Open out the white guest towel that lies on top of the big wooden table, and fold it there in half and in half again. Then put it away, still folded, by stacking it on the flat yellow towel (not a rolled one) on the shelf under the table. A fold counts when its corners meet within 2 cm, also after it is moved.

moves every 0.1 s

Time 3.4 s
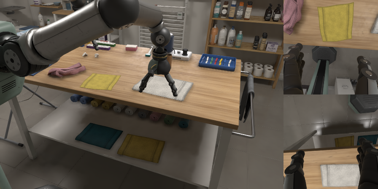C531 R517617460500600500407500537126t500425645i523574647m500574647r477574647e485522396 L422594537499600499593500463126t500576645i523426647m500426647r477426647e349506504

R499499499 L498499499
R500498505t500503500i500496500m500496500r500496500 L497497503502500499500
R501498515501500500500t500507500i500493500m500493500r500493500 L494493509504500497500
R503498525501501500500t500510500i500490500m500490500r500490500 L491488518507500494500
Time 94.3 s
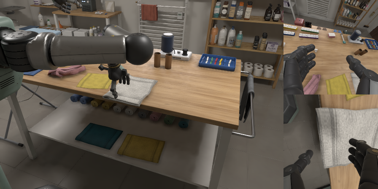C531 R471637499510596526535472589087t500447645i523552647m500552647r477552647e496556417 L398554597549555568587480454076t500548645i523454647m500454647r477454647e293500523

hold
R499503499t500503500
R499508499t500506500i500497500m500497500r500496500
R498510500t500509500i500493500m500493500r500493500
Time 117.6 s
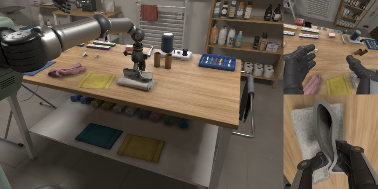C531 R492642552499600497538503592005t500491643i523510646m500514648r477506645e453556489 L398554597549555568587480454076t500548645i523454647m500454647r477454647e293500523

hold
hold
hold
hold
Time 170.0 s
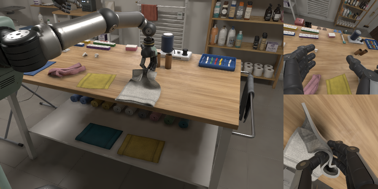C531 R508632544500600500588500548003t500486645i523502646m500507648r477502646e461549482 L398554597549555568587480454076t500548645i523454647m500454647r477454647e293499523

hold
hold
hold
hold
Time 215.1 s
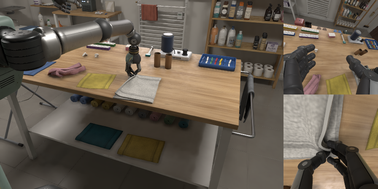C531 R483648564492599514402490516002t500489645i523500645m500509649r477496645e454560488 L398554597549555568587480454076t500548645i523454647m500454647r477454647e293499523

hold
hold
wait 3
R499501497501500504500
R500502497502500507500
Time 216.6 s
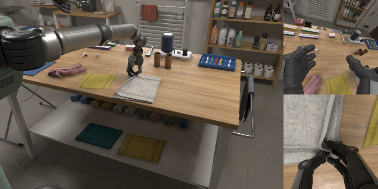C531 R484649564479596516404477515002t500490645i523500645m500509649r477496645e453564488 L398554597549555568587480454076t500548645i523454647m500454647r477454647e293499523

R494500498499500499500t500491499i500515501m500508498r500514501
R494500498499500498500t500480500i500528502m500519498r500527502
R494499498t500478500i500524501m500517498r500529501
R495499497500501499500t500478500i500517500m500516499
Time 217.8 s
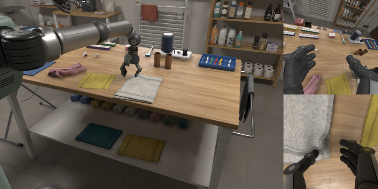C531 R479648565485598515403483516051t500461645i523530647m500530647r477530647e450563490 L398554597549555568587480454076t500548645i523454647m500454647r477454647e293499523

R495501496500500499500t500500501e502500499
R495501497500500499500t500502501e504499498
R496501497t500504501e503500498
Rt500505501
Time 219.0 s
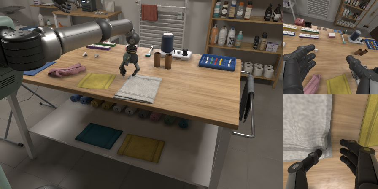C531 R478646565487598514402484515042t500470645i523530647m500530647r477530647e454560488 L398554597549555568587480454076t500548645i523454647m500454647r477454647e293499523

R498485492500481494500
R497488490500466489500t500498500
R497490489500459487500
R497491489500457487500
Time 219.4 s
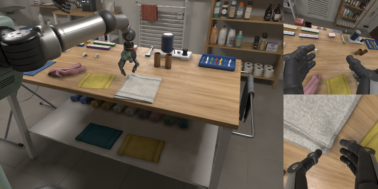C531 R478641562497599511407501464043t500469645i523530647m500530647r477530647e460551484 L398554597549555568587480454076t500548645i523454647m500454647r477454647e293499523

R498493491500456488500
R498495492500455489500t500499500e506489494
R499496495500456492500e503496497
R499498498499455494500e499501501
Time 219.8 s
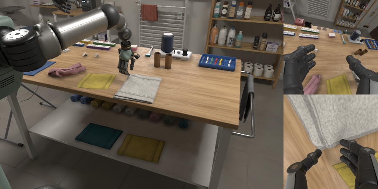C531 R477639560504599512451512413044t500468645i523530647m500530647r477530647e464544480 L398554597549555568587480454076t500548645i523454647m500454647r477454647e293499523

R499499499498455495500
R499499499497455495500e495504505
R499499499496456494500
R499500498493457492500e483505514
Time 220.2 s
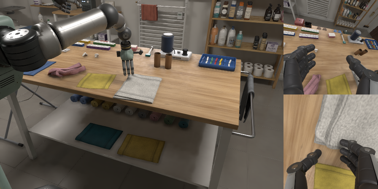C531 R478640559506599509517508402044t500468645i523530647m500530647r477530647e463544481 L398554597549555568587480454076t500548645i523454647m500454647r477454647e293499523

R499499499487460488500e464510527
R499500500482462483500
R497499501480464480500
R497498501480464480500
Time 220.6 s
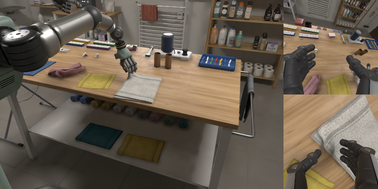C531 R478640560530595492566473430044t500468645i523530647m500530647r477530647e444548493 L398554597549555568587480454076t500548645i523454647m500454647r477454647e293499523

R498498499481466481500
R499501497483470483500
R500506496490482490500
R501509496497494496500
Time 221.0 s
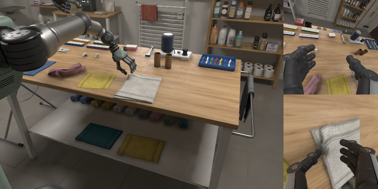C531 R478642560551585489578448464044t500468645i523530647m500530647r477530647e431555498 L398554597549555568587480454076t500548645i523454647m500454647r477454647e293499523

R500507496
hold
hold
hold
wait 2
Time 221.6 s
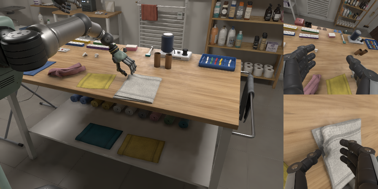C531 R478643560552585489578448464044t500468645i523530647m500530647r477530647e431556498 L398554597549555568587480454076t500548645i523454647m500454647r477454647e293499523

R501499497
R502499496
hold
hold
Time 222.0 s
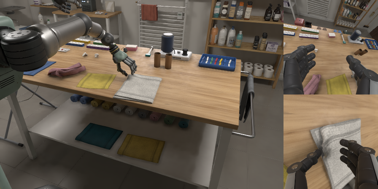C531 R479643559552585489578448464044t500468645i523530647m500530647r477530647e431556498 L398554597549555568587480454076t500548645i523454647m500454647r477454647e293499523

hold
R498500495500501492500
R496502493500502485500
R495504492500503483500
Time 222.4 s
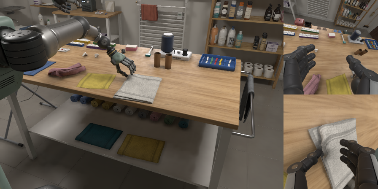C531 R478644558563577488569438463044t500468645i523530647m500530647r477530647e428559499 L398554597549555568587480454076t500548645i523454647m500454647r477454647e293499523

R498503492500502484500
R503502492500501490500
R508499492
R510499492
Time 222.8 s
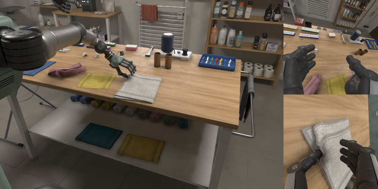C531 R480645556572569487560430461044t500468645i523530647m500530647r477530647e424566499 L398554597549555568587480454076t500548645i523454647m500454647r477454647e293499523

R511499492
R511499493
R509497495
R508494497502500499500
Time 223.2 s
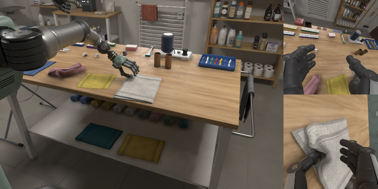C531 R485644555572568487560430461044t500468645i523530647m500530647r477530647e428563498 L398554597549555568587480454076t500548645i523454647m500454647r477454647e293499523

R507492500503500499500
R505492502503500499500
R505492504504500498500
R504493506504500498500
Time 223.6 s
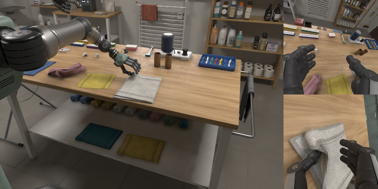C531 R487641557573567491558431457044t500468645i523530647m500530647r477530647e430561498 L398554597549555568587480454076t500548645i523454647m500454647r477454647e293499523

R504494506504500498500
R503495506505500498500e499509500
R503495506505500499500
R503497501
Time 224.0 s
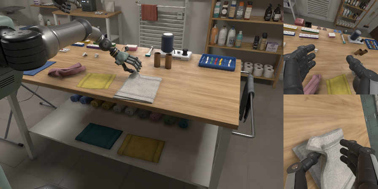C531 R489639561575566495557432453044t500468645i523530647m500530647r477530647e431562498 L398554597549555568587480454076t500548645i523454647m500454647r477454647e293499523

hold
hold
R499499498500500499500
hold
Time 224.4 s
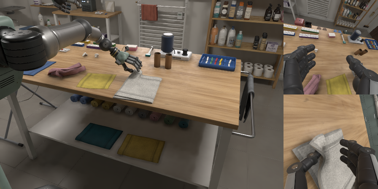C531 R489639561575566495556432453044t500468645i523530647m500530647r477530647e430562498 L398554597549555568587480454076t500548645i523454647m500454647r477454647e293499523

hold
hold
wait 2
Re502508498
hold
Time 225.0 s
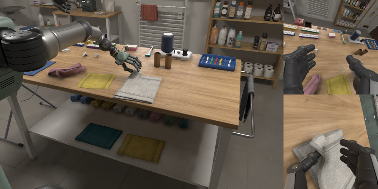C531 R489639561575566495556432453044t500468645i523530647m500530647r477530647e431563498 L398555597549555568587480454076t500548645i523454647m500454647r477454647e293500523

Re501511498
hold
R500500496e500509497
R496502499
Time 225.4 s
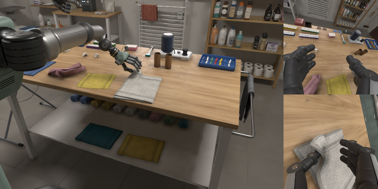C531 R489639561575566495556432453044t500468645i523530647m500530647r477530647e432566497 L398554597549555568587480454076t500548645i523454647m500454647r477454647e293499523

R495505498
R492506500
R492505501
R492505501501499500500
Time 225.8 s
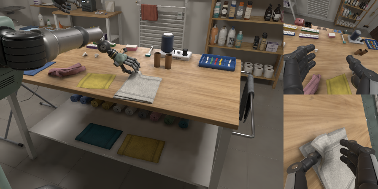C531 R486643562575566495556432453044t500468645i523530647m500530647r477530647e426570498 L398554597549555568587480454076t500548645i523454647m500454647r477454647e293499523

R492504501
R492503502e477512501
R490504501e480508501
R492503497e489502501
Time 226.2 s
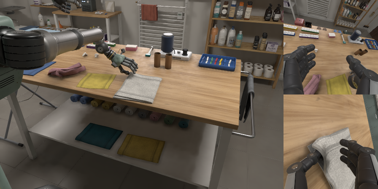C531 R482645564575566495557432453044t500468645i523530647m500530647r477530647e419573498 L398554597549555568587480454076t500548645i523454647m500454647r477454647e293499523

R491501500e495499501
R491500501e500498501
R491499501e502499499
R491497501e501499499
